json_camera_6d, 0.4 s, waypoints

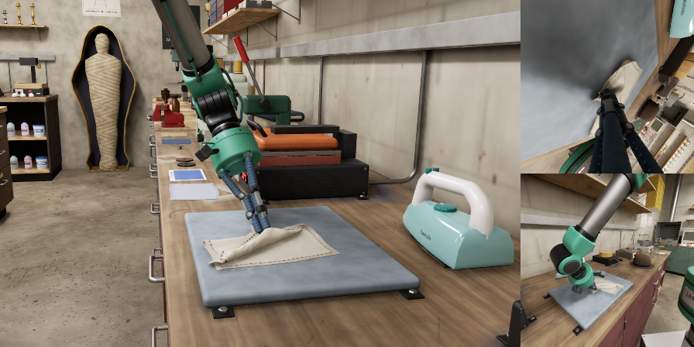R 5 101 936, 35 86 -37, 94 -34 9, 4. Camera 336, 1 -98 -21
{"arm": {"position": [0.005, 0.101, 0.936], "rotation": [0.049, 0.372, 0.927, 0.937, -0.339, 0.087], "gripper": 0.004}}

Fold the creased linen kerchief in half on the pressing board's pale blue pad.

{"arm": {"position": [0.011, 0.088, 0.928], "rotation": [-0.028, 0.286, 0.958, 0.954, -0.279, 0.111], "gripper": 0.006}}
